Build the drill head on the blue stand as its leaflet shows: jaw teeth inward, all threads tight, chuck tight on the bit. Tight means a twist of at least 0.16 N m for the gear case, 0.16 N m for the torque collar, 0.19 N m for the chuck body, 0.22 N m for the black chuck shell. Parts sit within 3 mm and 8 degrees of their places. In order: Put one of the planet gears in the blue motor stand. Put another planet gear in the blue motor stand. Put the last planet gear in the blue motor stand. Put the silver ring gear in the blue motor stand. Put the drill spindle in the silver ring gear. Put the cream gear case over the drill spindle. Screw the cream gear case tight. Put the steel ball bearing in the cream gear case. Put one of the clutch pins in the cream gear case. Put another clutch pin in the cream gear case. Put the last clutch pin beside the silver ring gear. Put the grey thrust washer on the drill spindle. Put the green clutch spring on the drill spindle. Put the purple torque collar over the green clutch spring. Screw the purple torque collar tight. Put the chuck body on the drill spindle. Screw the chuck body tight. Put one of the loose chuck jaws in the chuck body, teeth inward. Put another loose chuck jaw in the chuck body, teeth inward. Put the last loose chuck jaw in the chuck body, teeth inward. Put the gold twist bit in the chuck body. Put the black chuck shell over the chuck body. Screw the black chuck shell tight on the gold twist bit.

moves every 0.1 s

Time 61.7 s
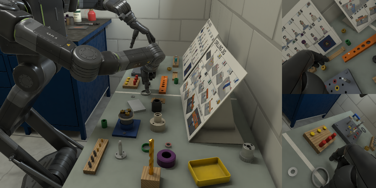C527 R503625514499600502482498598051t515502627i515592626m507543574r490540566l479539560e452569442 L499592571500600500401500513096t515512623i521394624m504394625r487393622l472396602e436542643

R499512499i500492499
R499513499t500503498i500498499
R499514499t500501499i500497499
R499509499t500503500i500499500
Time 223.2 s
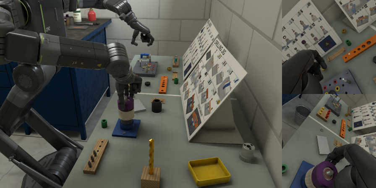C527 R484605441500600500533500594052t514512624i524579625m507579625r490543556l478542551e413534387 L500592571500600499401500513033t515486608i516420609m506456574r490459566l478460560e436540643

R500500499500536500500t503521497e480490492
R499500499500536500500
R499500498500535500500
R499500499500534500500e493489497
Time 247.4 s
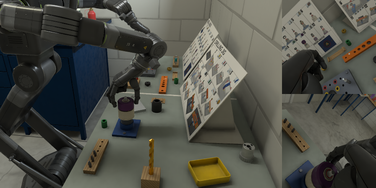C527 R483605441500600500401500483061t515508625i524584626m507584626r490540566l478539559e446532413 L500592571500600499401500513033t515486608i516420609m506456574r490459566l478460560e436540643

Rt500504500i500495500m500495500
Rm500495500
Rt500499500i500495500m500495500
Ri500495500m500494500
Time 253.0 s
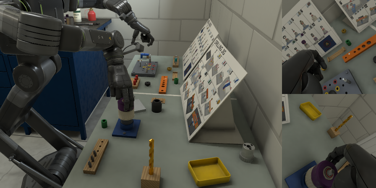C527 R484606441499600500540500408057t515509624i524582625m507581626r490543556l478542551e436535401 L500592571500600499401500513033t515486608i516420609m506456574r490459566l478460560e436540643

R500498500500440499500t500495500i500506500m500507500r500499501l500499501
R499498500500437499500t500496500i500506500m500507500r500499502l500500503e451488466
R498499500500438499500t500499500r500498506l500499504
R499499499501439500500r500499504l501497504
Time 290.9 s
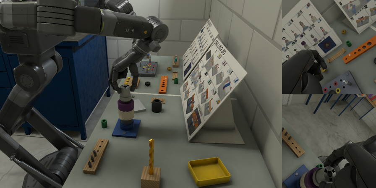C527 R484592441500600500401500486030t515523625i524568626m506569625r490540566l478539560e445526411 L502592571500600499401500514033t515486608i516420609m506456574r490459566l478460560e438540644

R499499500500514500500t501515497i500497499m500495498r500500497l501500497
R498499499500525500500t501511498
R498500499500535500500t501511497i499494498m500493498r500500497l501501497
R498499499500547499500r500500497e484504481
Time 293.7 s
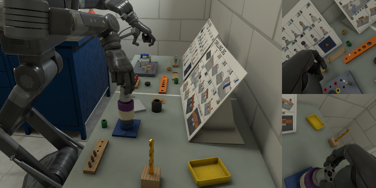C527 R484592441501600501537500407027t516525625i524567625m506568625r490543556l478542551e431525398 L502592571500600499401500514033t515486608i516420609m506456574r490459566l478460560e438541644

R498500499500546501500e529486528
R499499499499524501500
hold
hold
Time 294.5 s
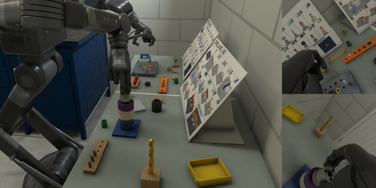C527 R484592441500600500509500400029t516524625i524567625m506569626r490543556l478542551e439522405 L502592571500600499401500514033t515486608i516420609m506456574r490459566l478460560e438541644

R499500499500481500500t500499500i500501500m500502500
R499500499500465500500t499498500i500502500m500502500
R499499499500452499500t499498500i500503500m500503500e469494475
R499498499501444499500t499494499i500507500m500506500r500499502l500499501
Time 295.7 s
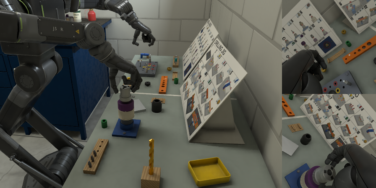C527 R483592441499600499593501536044t515517624i524576625m506576626r490540565l479539559e403523384 L502592571500600499401500514033t515486608i516420609m506456574r490459566l478460560e438542644

R500499500501463499500
R501499500500463499500e504510500
R501499500500462500500e508516500
R500499500500460500500e513520502 Le501496499
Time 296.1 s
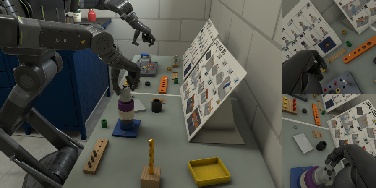C527 R484592441500600499566501575044t515517624i524576625m506576626r490540566l479539559e404526384 L502592571500600500401500514033t515486608i516420609m506456574r490459566l478460560e438542644

R499499500501454500500
R499499500501448500500
R499500501500444500500
R500499501500442500500
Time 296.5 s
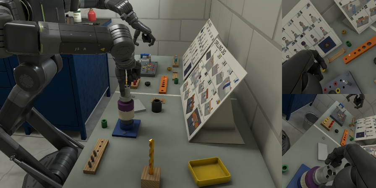C527 R483592441500600500503500600044t515517624i524576625m506576626r490540566l479539559e414531387 L502592571500600500401500514033t515486608i516420609m506456574r490459566l478460560e438541644

R499499501500441500500e546502525
R499499500500441500500
R499499500499442500500e544496531
R499499499499442500500e540493532
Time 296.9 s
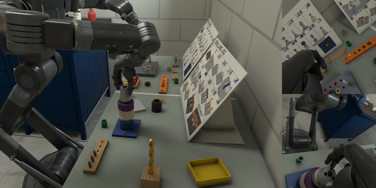C527 R483592441500600501433499574044t515517624i524576625m506576626r490540566l479539559e431532397 L502592571500600500401500514033t515486608i516420609m506456574r490459566l478460560e438541644

R499499499499442500500
R499499498499441500500
R499500499498441499500e524494525
R500499498498446499500e517481521
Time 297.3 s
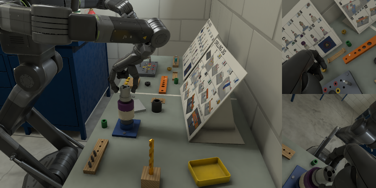C527 R483592441500600501400500507044t515517624i524576625m506576626r490540566l479539559e442531408 L502592571500600499401500514033t515486608i516420609m506456574r490459566l478460560e438541644

R500498498498464499500
R500498498499485500500
hold
R499500499
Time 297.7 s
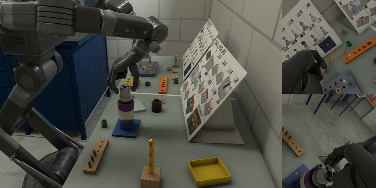C527 R484592441500600500401500485044t515517624i524576625m506576626r490540566l479539559e445526411 L502592571500600499401500514033t515486608i516420609m506456574r490459566l478460560e438541644

Rm500499500
Rt500505500i500495500m500495500
hold
Rm500495500
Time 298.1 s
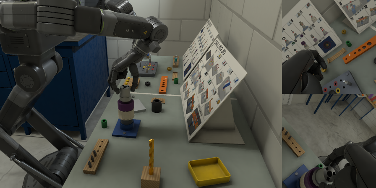C527 R484592441500600500401500485035t515521624i524572625m506572626r490540566l479539559e445526411 L502592571500600499401500514033t515486608i516420609m506456574r490459566l478460560e438541644

Rt500504500i500496500m500495500
Ri500496500m500495500
Rt500504500i500496500m500495500
Rt500499500i500496500m500499499
Ri500496500m500500499
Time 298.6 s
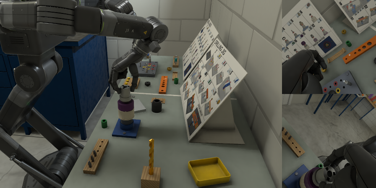C527 R484592441500600500401500485031t515522624i524567625m506568626r490540566l479539559e445526411 L502592571500600499401500514033t515486608i516420609m506456574r490459566l478460560e438541644

R499499499500503500500t500504500i500499500m500497499
R499499499500509500500t501511498i499498499m500494498r500500499l500501499
R499499500500518500500t501513498i499497499r500500497l501500497
R499499500500528500500m500494498e493502492
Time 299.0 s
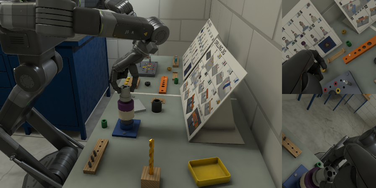C527 R484592441500600500400500500028t515524624i524567625m506568625r490540564l479539558e444527410 L502592571500600499401500514033t515486608i516420609m506456574r490459566l478460560e438541644

R498499500500540500500i499496499m500493498r500500497l501500497
R498500500500552499500r500500497l500500497e482503479
R498500500500558499500
R499499500500560500500m500492498r500500497l500500498e467500470
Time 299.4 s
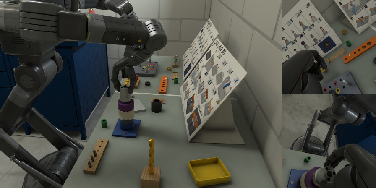C527 R483592441500600499422501563028t515524624i523567625m506567625r490540561l479539554e438528403 L502592571500600499401500514033t515486608i516420609m506456574r490459566l478460560e438541644

R499499500501561500500t502512497i500495499r500500497l500501498
R500499500501561500500t502514497i500494499m499491498
R499500500500561499500t502515497m499491497r500501498l500501498e452498469
R500500500500561499500m499490497
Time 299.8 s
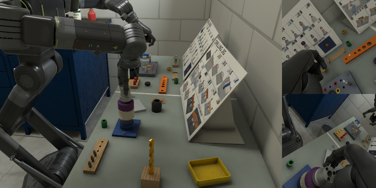C527 R484592441500600499492501600027t515524624i524566625m506567626r491541558l479540552e422528392 L502592571500600499401500514033t515486608i516420609m506456574r490459566l478460560e438541644

R500500499500558499500l500501499
R500500499501553499500r499501499e462494485
R500500499500549499500
R500500499500543500500e478487494
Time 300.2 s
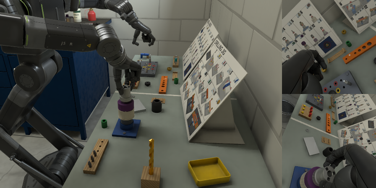C527 R484592441500600500557500582027t515524625i524566625m506567626r490541557l478541551e407526385 L502592571500600499401500514033t515486608i516420609m506456574r490459566l478460560e438540644

R499500499500539500500r500501499l500501499
R499500500500536500500
R499500500500536500500e492504497
R500500500500537500500e498512498
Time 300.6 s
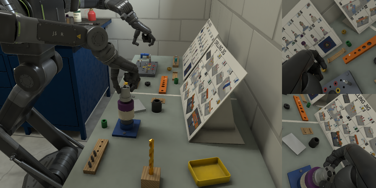C527 R484592441500600500589500546027t515524625i524566625m506567626r490542556l478542550e402523384 L502592571500600499401500514033t515486608i516420609m506456574r490459566l478460560e438541644

R500500499500538500500e503516499
R500500499499541500500
R500500499500547500500
R501500499500552500500
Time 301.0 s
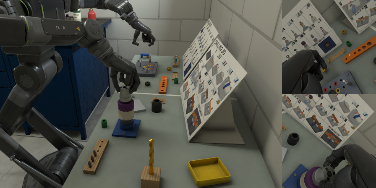C527 R484592441500600500600500491027t516524625i524566625m506567626r490542556l478542550e406527385 L502592571500600500401500514033t515486608i516420609m506456574r490459566l478460560e438541644

R500500499500557500500e546496519
R500500499500559500500
R500500499499561500500e555495531 Le500501500
R500500499499562501500
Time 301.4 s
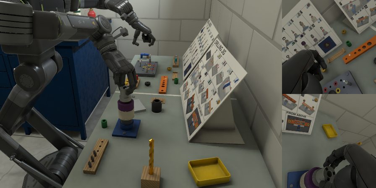C527 R484592441501600500565500424027t516524625i524566625m506567626r490542556l478542550e424526393 L502592571500600499401500514033t515486608i516420609m506456574r490459566l478460560e438541644

R499500499500562501500e547498535
R499500499500557501500e537489533 Le500499500
R499500499500537501500
hold
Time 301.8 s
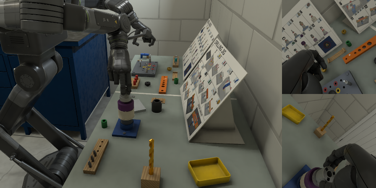C527 R484592441500600500507500400027t515524625i524566625m506567626r490542556l478542550e438524404 L502592571500600499401500514033t515486608i516420609m506456574r490459566l478460560e438541644

R498500499
R498500499500500500500
hold
R499500499t501514496r500501500
R499500499500499500500t500507498i499498499m500496498
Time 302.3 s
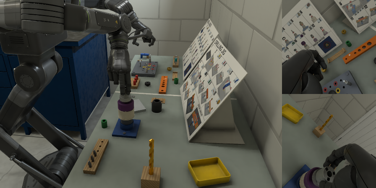C527 R484592441500600500507500400027t515524625i524566625m506567626r490542556l478542550e439524405 L502592571500600499401500514033t515486608i516420609m506456574r490459566l478460560e438541644

R499500499500498500500t500499500i500501500m500500501r500499500
R499500499500493500500m500501500r500499500
R499500499500486500500t500499500i500502500m500502500e493494494
R499500499500472500500t500499500i500502500m500503499
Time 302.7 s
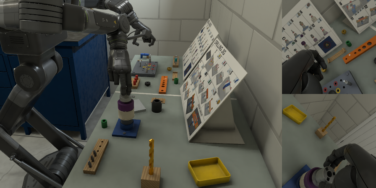C527 R484593440500600500516500401031t516521625i524567625m506568626r490542556l478542550e437523404 L502592571500600499401500514033t515486608i516420609m506456574r490459566l478460560e438541644

R499499500500457500500t500497500i500504500m500504500
R499499500500446500500t499493500i500508500m500508500r500498502l500500503e463497471
R499498500501442499500t499494500r500499506l500499503
R499498500501442499500t499498500r500499505l501498506
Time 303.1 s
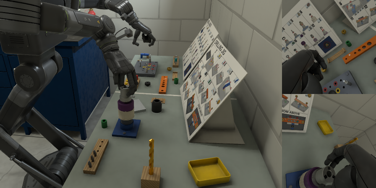C527 R484593441499600500571500430044t515516625i524575625m506575626r490540558l478542553e425522394 L502592571500600499401500514033t515486608i516420609m506456574r490459566l478460560e438541644

R499498500501441499500t500501500l500499503e446505471
R499499500500443499500r500500502l501498505
R499498501500448499500r500500502
R499499501501453500500r500500502
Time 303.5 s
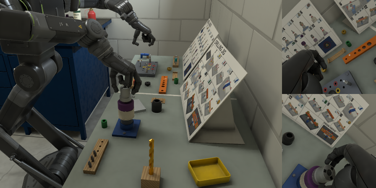C527 R484593441499600499600501496045t515517625i524576625m506577626r490540563l479539558e407524385 L502592571500600499401500514033t515486608i516420609m506456574r490459566l478460560e438540644

R500498500501457500500r500500502
R501499499501461500500r500500502l500500501
R501499500501463499500r500500502
R501498500501464499500
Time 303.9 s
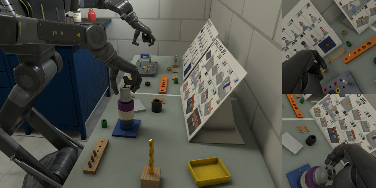C527 R484593441499600499588501548045t515517625i524576625m506577626r490540565l479539560e402524384 L502592571500600499401500514033t515486608i516420609m506456574r490459566l478460560e438540644

R500498500501463499500e505512500
R500499500500462500500e510517502 Le500502500
R499500500500456500500
R499499500500450500500
